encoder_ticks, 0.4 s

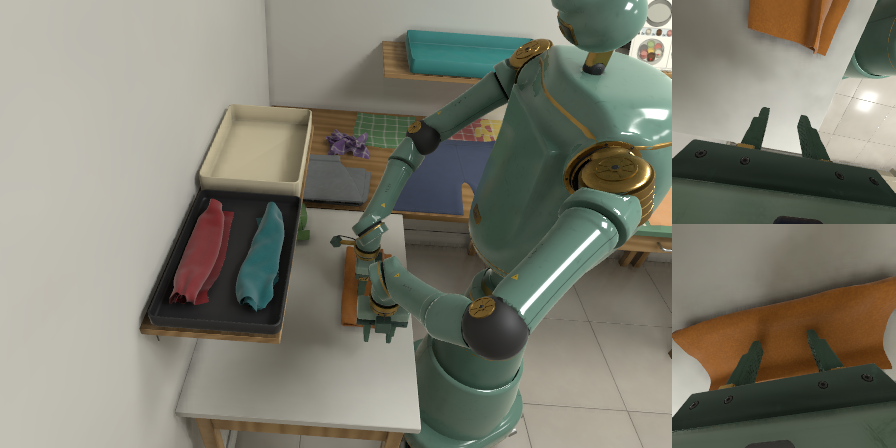R joints 52 1 -97 56 -144 75 46, 400 1 27, 2 0 -100, -3 -100 0, 62. L joints 67 46 -107 102 83 -72 -5, 368 235 113, 0 0 -100, -100 0 0, 41. Torso joints 498. Base. Camera 484 854 1028, 0 -74 -68, -100 -5 5
2639,2056,947,2685,409,2902,2573,62,2807,2575,835,3206,2994,1231,1993,41,498,0,0,2048

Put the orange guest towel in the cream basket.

2631,2049,948,2668,410,2893,2570,62,2807,2575,835,3206,2994,1231,1993,41,498,0,0,2048
